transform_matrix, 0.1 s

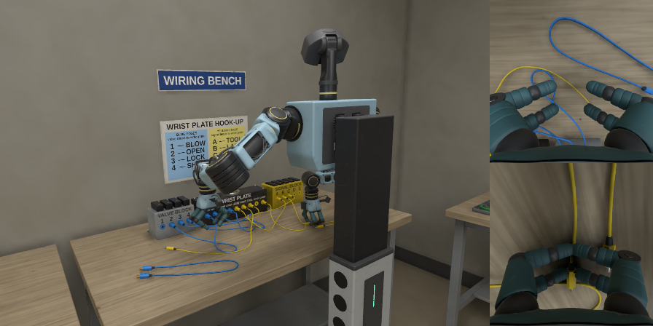R 250 -139 -7, -3 -7 -100, -94 34 0, 0, tips 19 -4 110, 19 8 110, -19 12 108, -19 -12 108. L 245 388 114, -8 0 -100, 3 100 0, 34, tips 19 25 110, 19 -25 110, -19 -25 109, -19 25 109. Base. Camera -771 914 574, 82 -55 -19, -56 -83 -3
right matrix: -0.334 -0.942 -0.027 0.250 -0.939 0.336 -0.072 -0.139 0.077 0.002 -0.997 -0.007; gripper: 0.000; thumb: 0.019 -0.004 0.110; index: 0.019 0.008 0.110; middle: -0.019 0.012 0.108; ring: -0.019 -0.012 0.108
left matrix: -0.996 0.028 -0.080 0.245 0.029 1.000 -0.001 0.388 0.080 -0.003 -0.997 0.114; gripper: 0.034; thumb: 0.019 0.025 0.110; index: 0.019 -0.025 0.110; middle: -0.019 -0.025 0.109; ring: -0.019 0.025 0.109
base: 0.000 0.000 0.000

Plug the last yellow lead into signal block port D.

right matrix: -0.334 -0.942 -0.029 0.250 -0.939 0.335 -0.075 -0.139 0.081 0.002 -0.997 -0.003; thumb: 0.019 0.006 0.102; index: 0.019 -0.007 0.098; middle: -0.019 0.000 0.099; ring: -0.019 0.000 0.099
left gripper: 0.035; thumb: 0.019 0.026 0.110; index: 0.019 -0.026 0.110; middle: -0.019 -0.026 0.110; ring: -0.019 0.026 0.110
